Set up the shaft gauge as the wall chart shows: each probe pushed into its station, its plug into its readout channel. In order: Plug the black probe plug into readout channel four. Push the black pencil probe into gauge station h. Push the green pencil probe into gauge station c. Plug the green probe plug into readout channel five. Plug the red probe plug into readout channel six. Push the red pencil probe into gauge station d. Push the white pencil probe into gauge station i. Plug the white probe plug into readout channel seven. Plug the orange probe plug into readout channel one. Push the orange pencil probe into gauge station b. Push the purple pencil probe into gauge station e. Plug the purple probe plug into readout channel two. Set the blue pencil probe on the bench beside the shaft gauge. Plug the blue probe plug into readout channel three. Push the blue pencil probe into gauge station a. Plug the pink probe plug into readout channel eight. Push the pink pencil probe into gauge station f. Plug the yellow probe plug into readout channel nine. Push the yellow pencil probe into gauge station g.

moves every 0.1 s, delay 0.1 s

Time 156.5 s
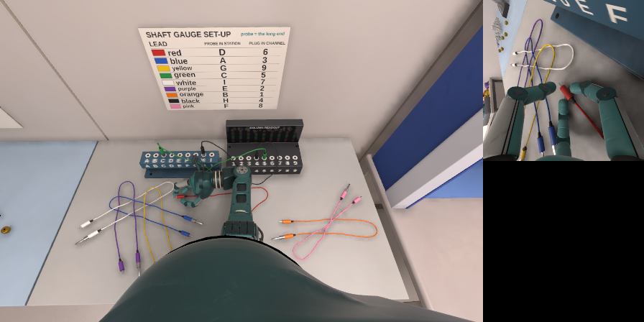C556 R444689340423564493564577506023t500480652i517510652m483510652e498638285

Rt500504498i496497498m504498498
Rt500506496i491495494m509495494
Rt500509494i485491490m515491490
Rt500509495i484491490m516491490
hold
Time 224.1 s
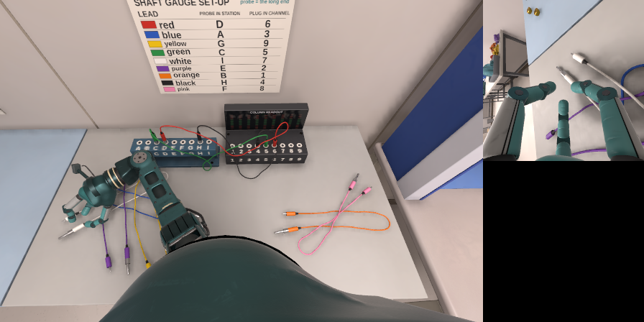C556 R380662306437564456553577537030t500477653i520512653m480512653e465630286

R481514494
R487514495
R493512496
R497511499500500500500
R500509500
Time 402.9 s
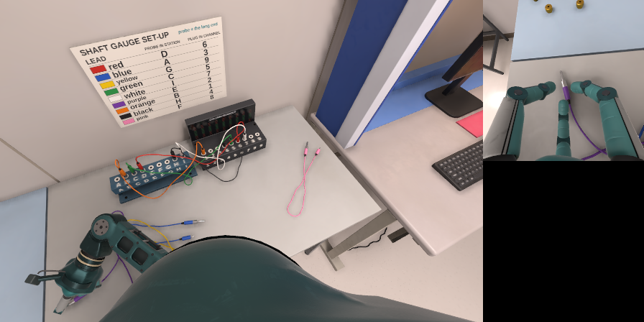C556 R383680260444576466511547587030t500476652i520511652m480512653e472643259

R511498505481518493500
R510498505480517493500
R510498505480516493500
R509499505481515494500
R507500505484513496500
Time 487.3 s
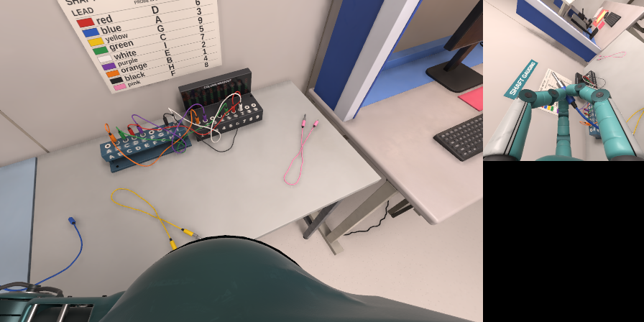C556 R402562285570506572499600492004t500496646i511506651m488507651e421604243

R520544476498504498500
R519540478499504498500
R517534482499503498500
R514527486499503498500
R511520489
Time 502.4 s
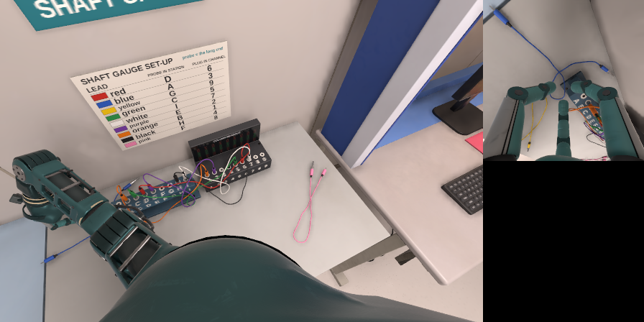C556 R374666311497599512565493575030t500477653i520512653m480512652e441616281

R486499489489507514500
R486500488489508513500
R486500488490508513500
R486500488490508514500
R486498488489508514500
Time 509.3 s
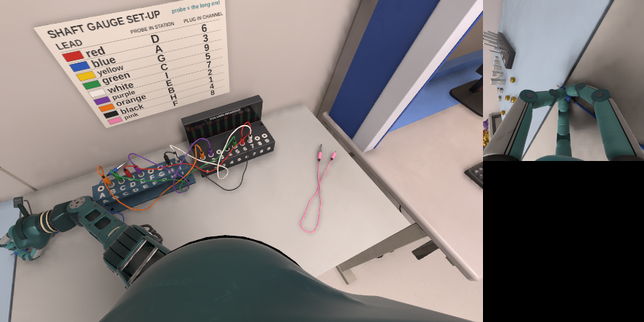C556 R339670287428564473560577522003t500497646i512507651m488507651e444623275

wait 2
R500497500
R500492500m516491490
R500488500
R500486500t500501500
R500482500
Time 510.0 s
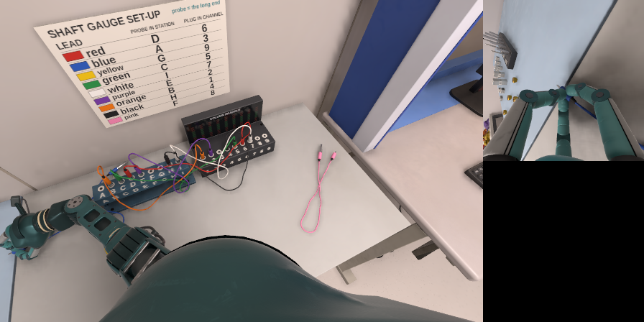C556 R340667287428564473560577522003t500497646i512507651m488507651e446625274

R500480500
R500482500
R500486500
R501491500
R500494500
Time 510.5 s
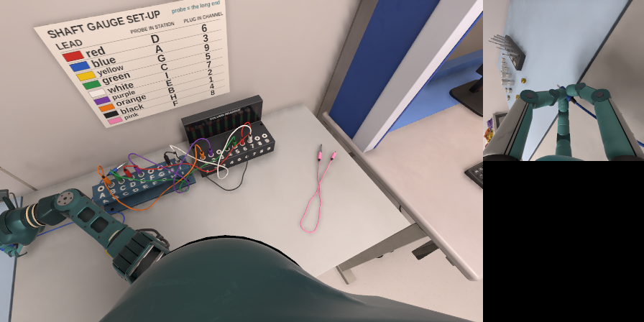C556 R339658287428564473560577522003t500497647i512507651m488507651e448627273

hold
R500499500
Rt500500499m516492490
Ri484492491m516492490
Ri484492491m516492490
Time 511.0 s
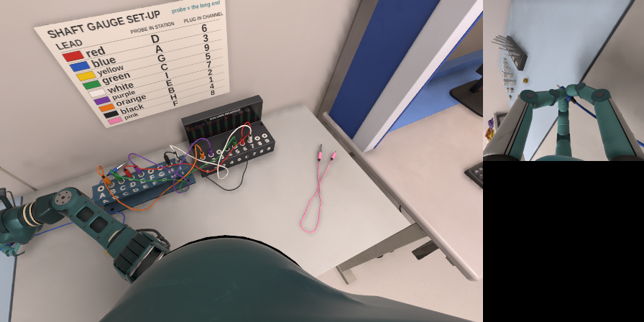C556 R340657287428564473560577522003t500497646i512507651m488507651e448627273

Rt500501500
hold
R500498500
R500491500
R500483500
R500474501500499500500
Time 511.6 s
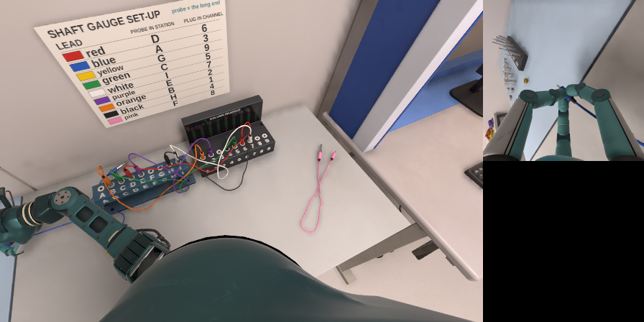C557 R340654287428564473560577522003t500497647i512507651m488507651e448627273

R500466503499499501500
R501460505498499503500
R502458505498498504500
R504457506498497505500
R505457507498496505500
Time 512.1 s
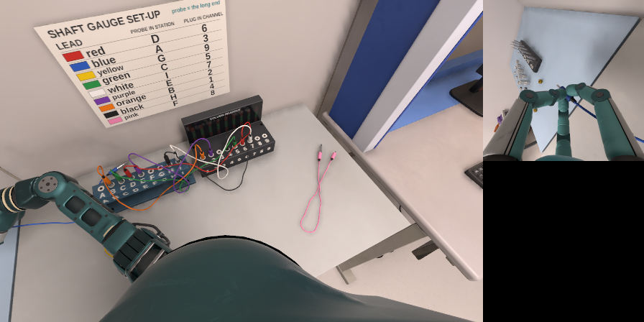C556 R340635289426560470556580522003t500497647i512507651m488507651e447625276

R506457506498496505500
R508457506499496505500
R510458506499495505500
R510458505499495505500
R510458505499496505500t500501499
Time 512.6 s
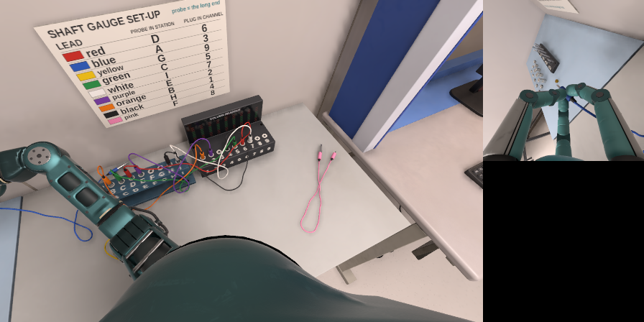C556 R344611293423552463547585524003t500497647i512507651m488507651e446620282

R511458504499496505500
R511458503499495504500
R510457503499495504500
R509458502500496505500
R509458501499497505500
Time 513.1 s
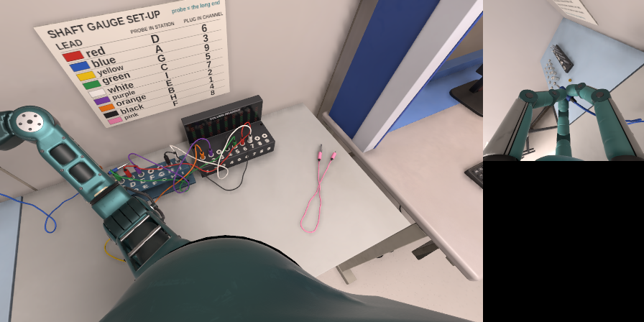C556 R350588294423545456537589526003t500497646i512507651m488507651e443612289

R508457500499497504500
R506457499499496504500
R505457498498496505500
R504457498498497505500
R503457497499498505500
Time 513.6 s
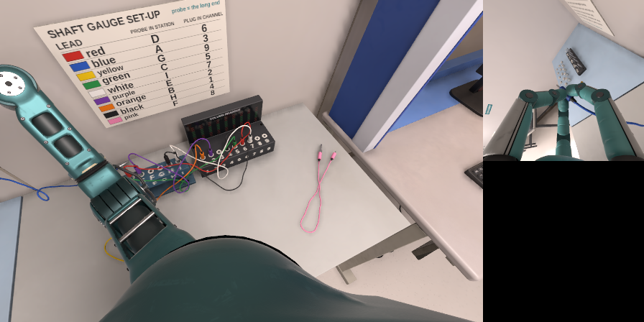C556 R353564294422537450528592526003t500497646i512507651m488507651e440601295

R503457496499498505500
R503457494498497505500
R503457493498497504500m515492491
R503457493499498504500m515492491
R503457492499498505500m515492491
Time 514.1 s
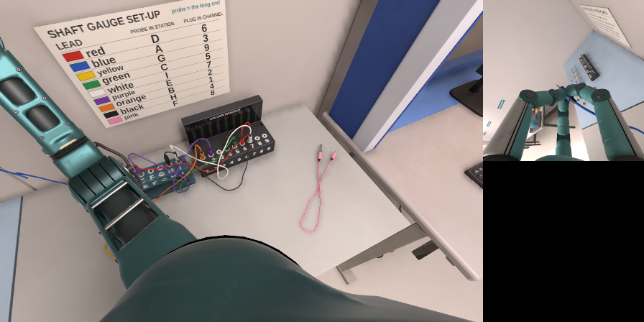C557 R355540291422530445519595525003t500497646i512507651m488507651e436588298

R503458491499498505500m515492491
R503458491499498505500m515492491
R503457491499498504500m515492491
R504458491499498504500m515492491
R504458490498498505500m515492491
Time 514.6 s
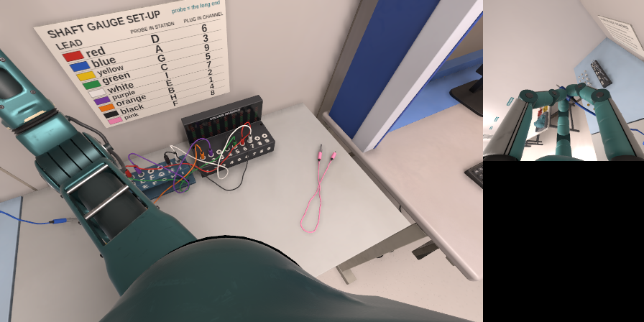C557 R357517286422523441510597524003t500497646i512507651m488507651e432573299

R504458490498499505500m515492491
R505458490499499504500m516492491
R505457490499499504500i484492491m516492491
R505458489498499504500i484492491m516492491
R506460489498499504500i484492491
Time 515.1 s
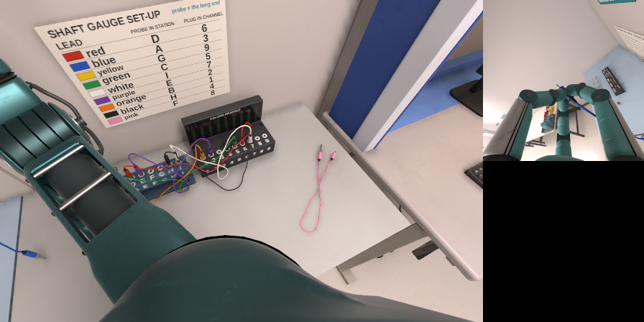C556 R359494280422515439502598521003t500497646i512507651m488507651e430557297

R505463489498499504500i484492491
R505468490498500504500i484492491
R504475492499500503500i484492491m516492490
R503481494499500502500i484492491m516492490
R502487496499500502500i484492491m516492490
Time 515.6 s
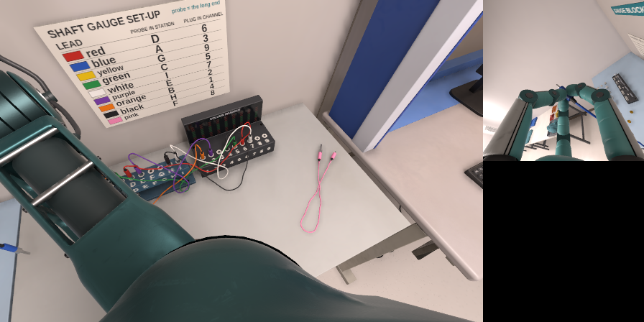C556 R361476275423509437496598519003t500497646i512507651m488507651e430546295

R501492498i484492491m516492491
R501496499i484492491m516492491
Ri484492491m516492491
Ri484492491m516492490
Ri484492491m516492490
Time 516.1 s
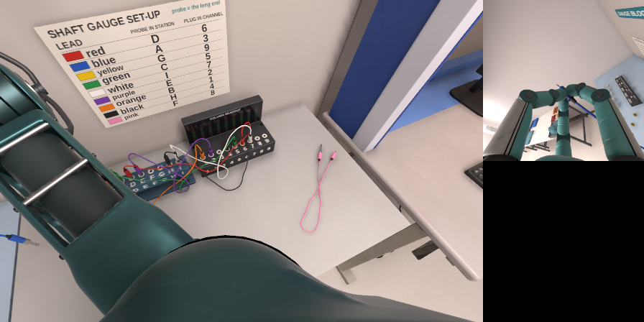C556 R362473274422507437494598518003t500497646i512507651m488507652e430545295

Ri484492491m516492490
Ri484492491m516492490
R500500500i484492491m516492490
Ri484492491m516492490
Ri484492491m516492490
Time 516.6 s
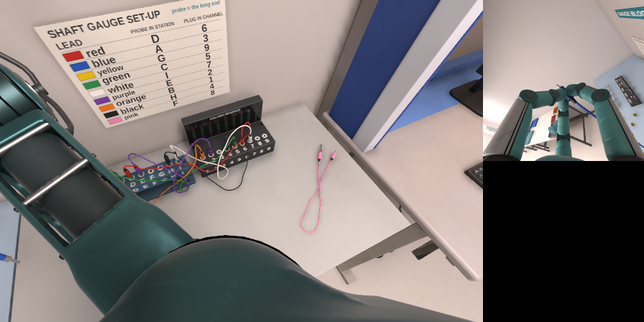C556 R362473274422507437494598518003t500497646i512507651m489507651e430545295

Ri484492491m516492490
Ri484492491m516492490
R504502500500499500500i484492491m516492490
R511507498500498500500i484492491m516492490
R517511497501497500500i484492491m516492490
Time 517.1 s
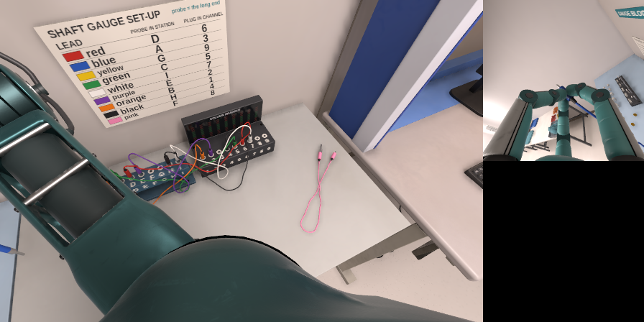C556 R363474274423507436494598518003t500497646i512507651m489507651e431547296

R520512497501496501500i484492491m516492490
R522513496500495501500i484492491m516492490
R523514494500495501500i484492491m516492490
R524514493501495501500i484492490m516492490
R525515493501495501500i484492490m516492490
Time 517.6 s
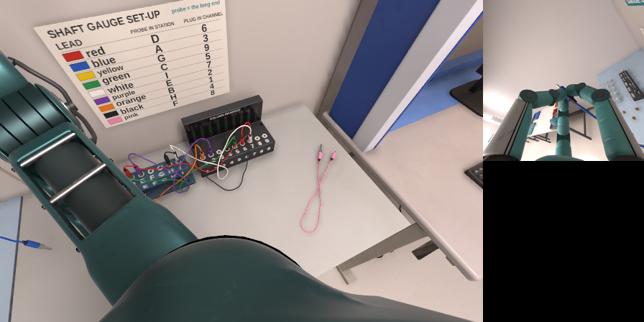C557 R375481271428506431491598518003t500497646i512507651m489507651e432558300

R529517491501494500500i484492491m516492490
R536522489501494500500i484492491m516492490
R541526488501493501500i484492491m516492490
R543528488501493501500i484492491m516492490
R542529489501493501500i484492491m516492490
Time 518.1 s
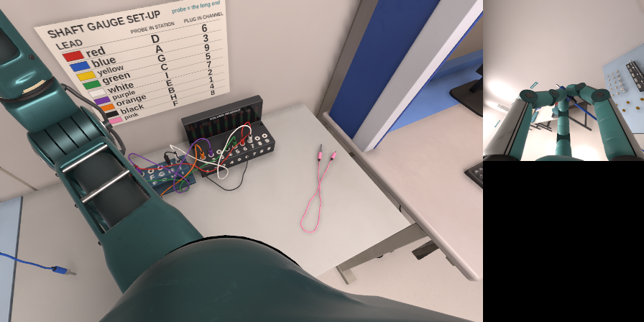C556 R393493266435506424488597518003t500497646i512507651m489507651e438573305

R541531491501493501500i484492491m516492490
R540532493501494501500i484492491m516492490
R539534496501495501500i484492491m516492490
R536537499501496500500i484492491m516492490
R533540504i484492491m516492490
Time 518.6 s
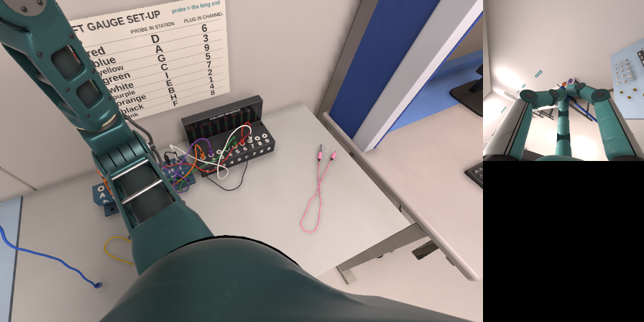C556 R416511262442506418484597519003t500497646i512507651m489507651e450592309

R530542509500499499500i484492491m516492490
R526543513499501499500i484492491m516492490
R523544517499502498500i484492491m516492490
R520545519499503498500i484492491m516492490
R519545520499504499500i484492491m516493490
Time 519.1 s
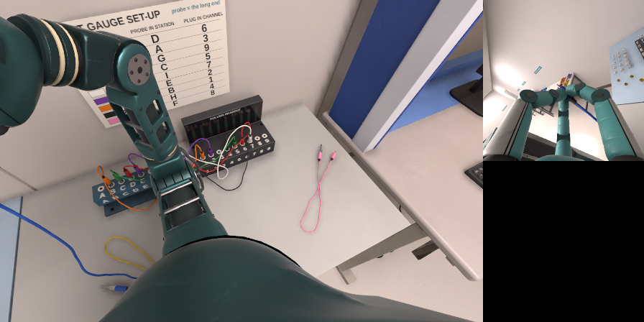C557 R430534268441506420486598517003t500497646i512507651m489507651e469615305

R518545520498505499500i484492491m516493490
R518544520498505499500i484492490m516493490
R519544520498505500500i484492490m516493490
R520545519498505500500i484492490m516493490
R521545518498504500500i484493491m516493490
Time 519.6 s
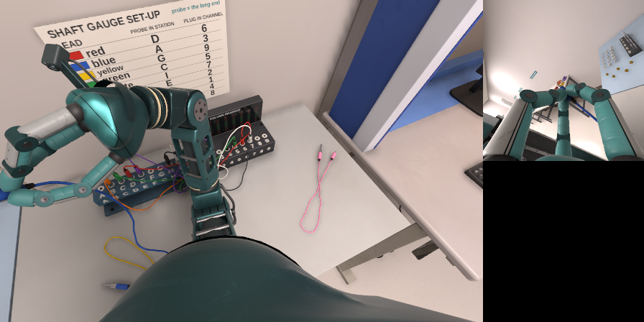C557 R440559279433502426488598514003t500497646i512507651m489507651e486633291

R521545516498504500500i484493491m516493490
R522545515498504500500i484493491m516493490
R521543513498504501500i484493491m516493490
R519539511498504501500i484493491m516493490
R516533509499503500500i484493491m517493490
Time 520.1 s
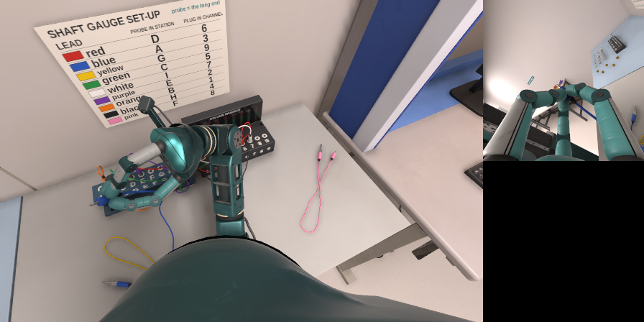C556 R452583288427497432487599510003t500497646i512507651m488507651e495642275

R512525506499503500500i484493491m517493490
R508518504499502500500i484493491m517493490
R505512502500501500500i484493491m517493490
R503507501500501500500i484493491m517493490
Ri484493491m517493490
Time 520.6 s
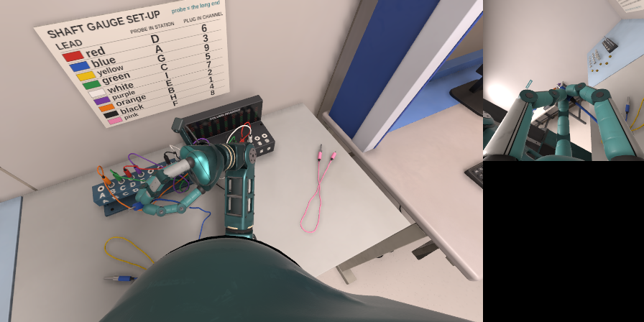C556 R457594291424495435486599508003t500497646i512507651m489507651e497644270

Ri484493491m517493490
Ri484493491m517493490
Rt500500501i484493491m517493490
Ri484493491m517493490
R500499500i484493491m517493490
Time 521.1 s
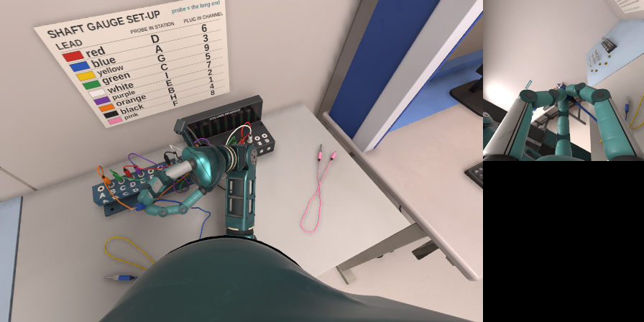C556 R457594291424495436486599508003t500497647i512507651m489507651e497644270

R500495500t500500499i484493491m517493490e500495501
R500489500i484493491m517493490e500489500
R500483500i484493491m517493490e500482500
R500478500i484493491m517493490e500479501
R500474500i484493491m516493490e500478503
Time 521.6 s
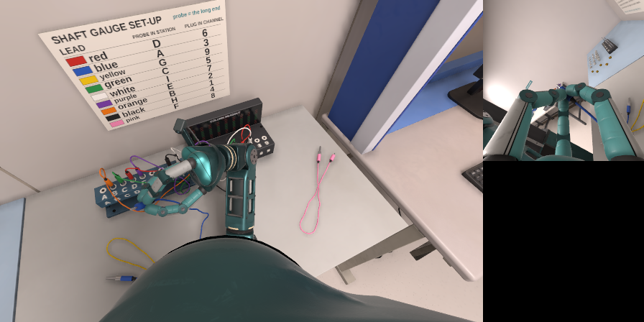C557 R457594291424495436486599508003t500497646i512507651m489507651e497643271

R500476500t500501500m515491491e500479502
R500479500e500479501
R500480500e500479500
R500479500e500479500
R500480500e500479500
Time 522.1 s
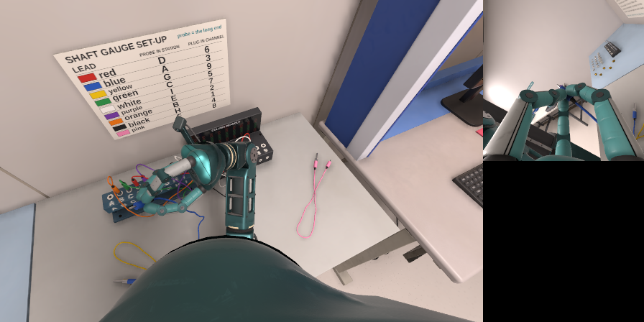C557 R457592291424495436486599508003t500497646i512507651m488507651e497643271

R500479500e500479500
R500479500e500479500
R500479500e500479500
R500479500e500479500
R500480500e500479500
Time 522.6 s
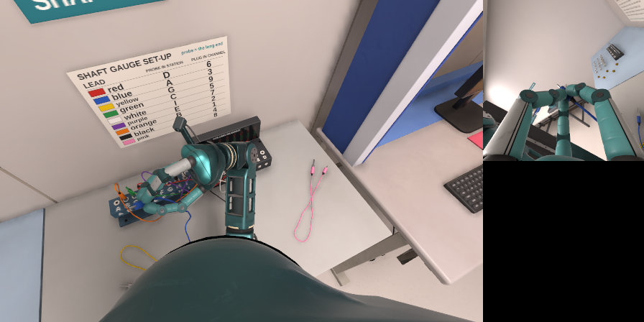C556 R457592291424495436486599508003t500497646i512507651m488507651e497643271

R500482500e500480499
R500486500e500481497
R500492500e500487498
hold
hold
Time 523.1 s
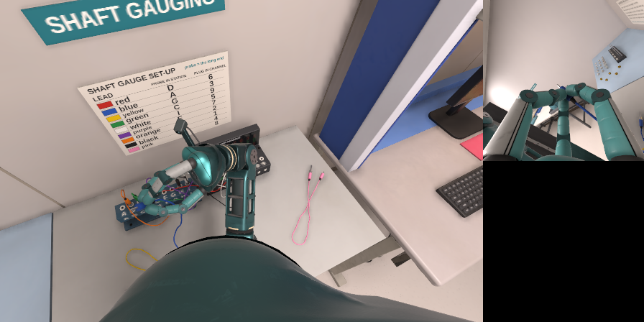C556 R457594291424495436486599508003t500497646i512507651m488507651e497644270

R500499500
hold
hold
hold
hold
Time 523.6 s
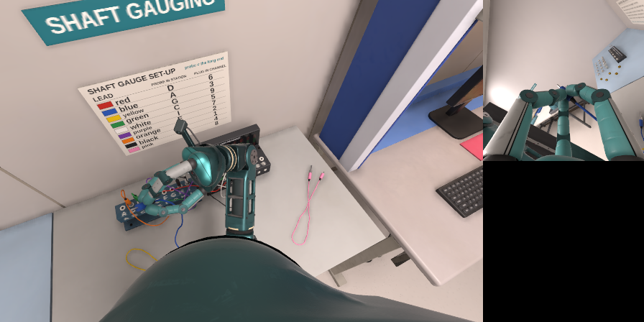C557 R457594291424495436486599508003t500497646i512507651m488507651e497644270

Ri485492491
hold
hold
hold
R500508505503504498500
R501518510506509495500i485492491
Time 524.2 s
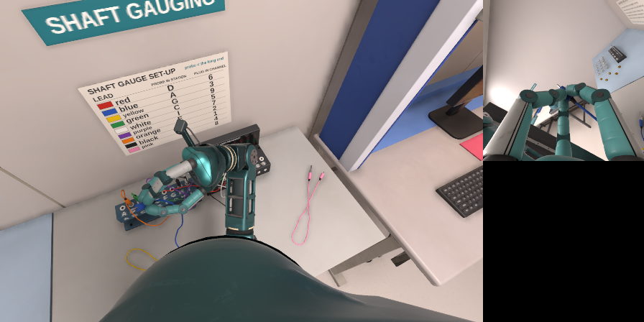C556 R457596292422497437487599510003t500497646i512507651m488507651e498644270

R503527517509514492500i485492491
R504533523511518489500i485492491
R508538529511521487500i485492491
R512542533511523486500i485492491
R515543535512524485500i485492491
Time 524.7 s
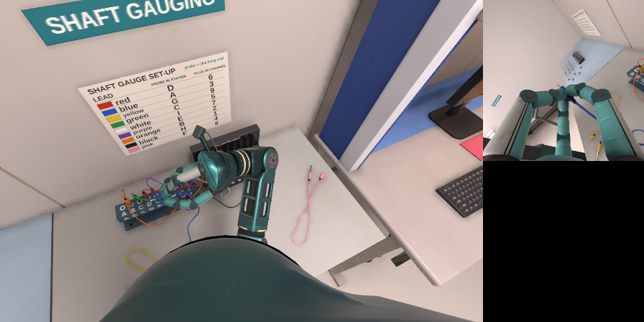C557 R459613304409520464510596527003t500497646i512507651m488507651e501644270

R517544536512524484500i485492491
R519545538513523483500i485492491
R519545539515520482500i485492491
R517545539518516482500i485492491
R515545539520513481500i485492491
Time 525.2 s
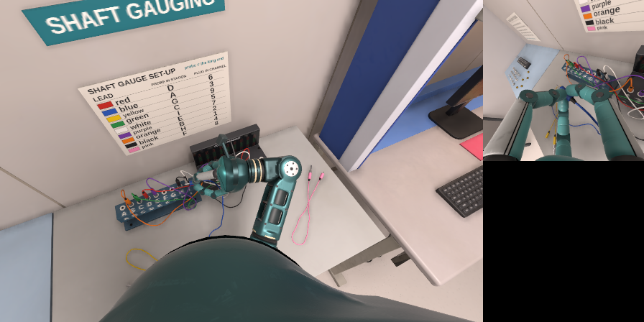C556 R470641328416552515554575539003t500497646i512507651m488507651e506644268

R513543538522508480500i485492491
R510538535523504480500i485492491
R507533532524499481500i485492491
R506529529525496482500i485492491
R506524526525493483500i485492491
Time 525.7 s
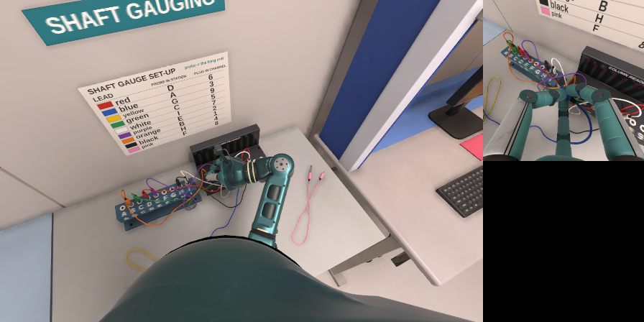C556 R476662347437564545574531560003t500497646i512507651m488507651e505643270

R506520524524490484500i485492491m516492490
R507516522523488485500i485492491m516492490
R508513520523487486500i485492491m516492490
R507509518523485487500t500501499i485492491m516492490
R507506516522484487500i485492491m516492490
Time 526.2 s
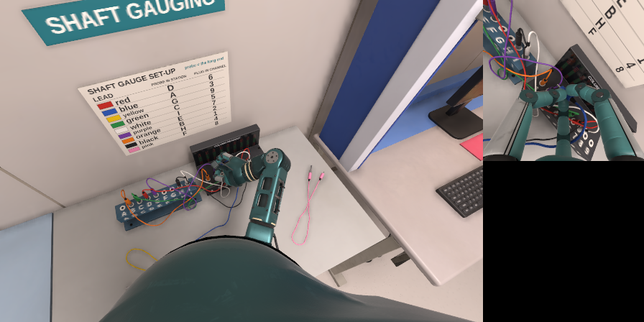C557 R480670360441556558559481578003t500497646i512507651m488507651e506641277

R506504514521482487500i485493491m516492490
R504502512520481487500i484491491m516491490
R502500511518480487500t500501500
R501499510517479487500
R500498508516478486500
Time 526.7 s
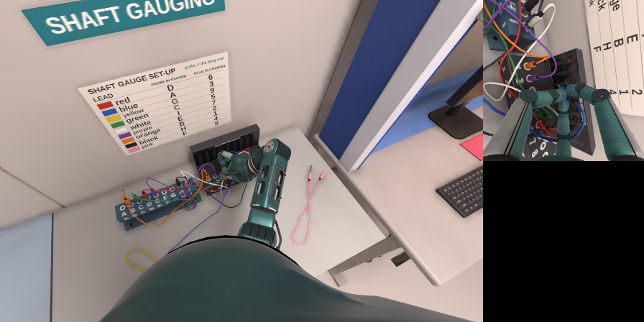C556 R482671366433550554520442579003t500497646i512507651m488507651e507637285

R499497506515477486500
R498497505513477486500t500502499
R498497505512477486500
R498496504510476486500
R499496503509475486500
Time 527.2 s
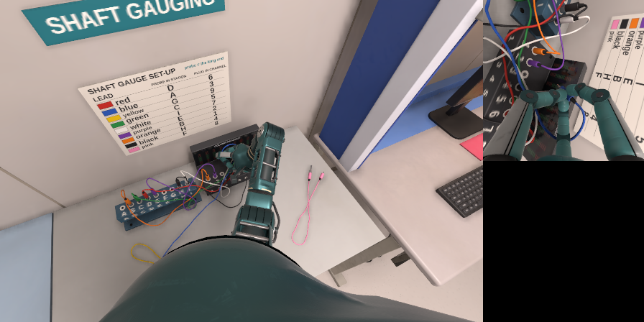C556 R481670368426557535471425560003t500498646i512507651m488507651e506631294

R500497502508475485500
R500498501507475485500
R501500499504477487500
R502504498502480489500
R501513496500485492500
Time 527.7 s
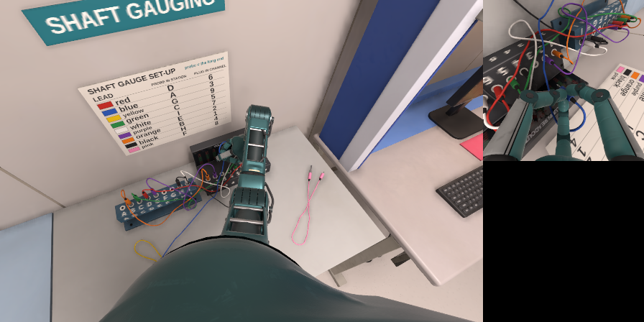C556 R482670368432572510433432530003t500498646i512507651m488507651e503625302

R501520495499490494500
R501519496499495497500
R500514498
R500508499
hold
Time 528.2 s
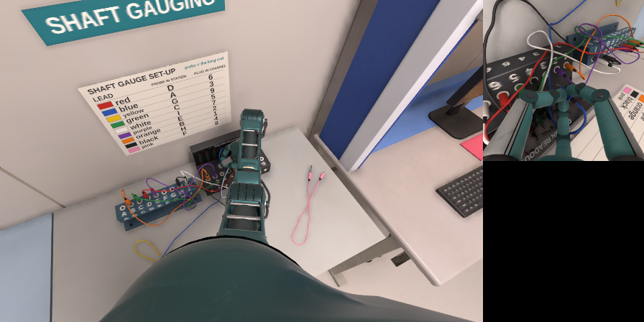C557 R482679366435576502427436524003t500498646i512507651m488507651e501624303

hold
hold
hold
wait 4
R500501501
R499502503
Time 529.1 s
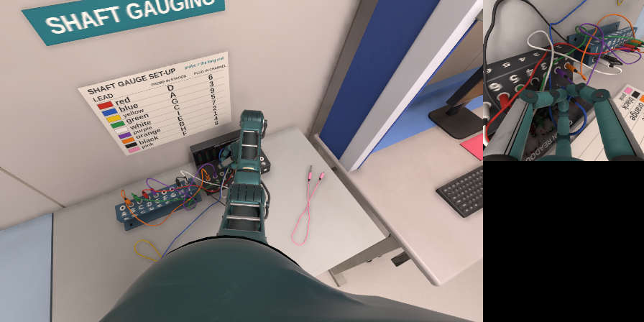C556 R482679366435576503427436524003t500498646i512507651m488507651e501624303

R499505503501500500500
R499509502
R500511500501500499500
R500511500502500499500
R500511498
